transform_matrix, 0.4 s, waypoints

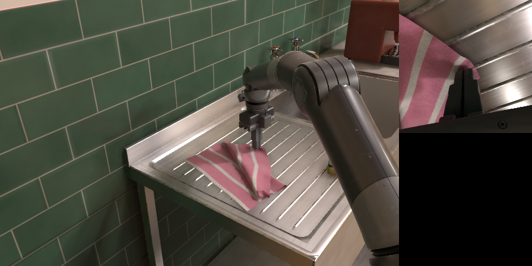R 632 -429 19, -1 -1 -100, -17 -98 1, 1. Camera 77 450 619, 59 -65 -47, -76 -65 -5
matrix: 0.985 -0.174 -0.009 0.632 -0.174 -0.985 -0.010 -0.429 -0.007 0.011 -1.000 0.019; gripper: 0.001

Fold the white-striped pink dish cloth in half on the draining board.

matrix: 0.891 -0.451 -0.047 0.647 -0.453 -0.890 -0.050 -0.377 -0.019 0.066 -0.998 0.080; gripper: 0.000
